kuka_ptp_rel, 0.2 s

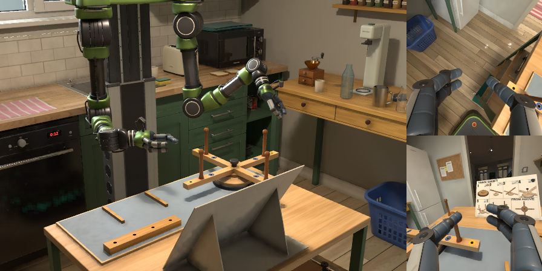R joints 17 -16 114 91 -80 8, 524 -148 217, 92 39 3, 40 -92 -3, 44, tips 0 -31 146, 12 30 147, -12 30 146. L joints 44 -2 132 44 -97 90, 448 463 202, 45 35 -82, 62 -79 0, 43, tips 0 31 146, 12 -30 146, -12 -30 147. Torso joints 677. Base. Camera 1964 -978 847, -78 53 -34, 56 83 0

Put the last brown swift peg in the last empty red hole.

END
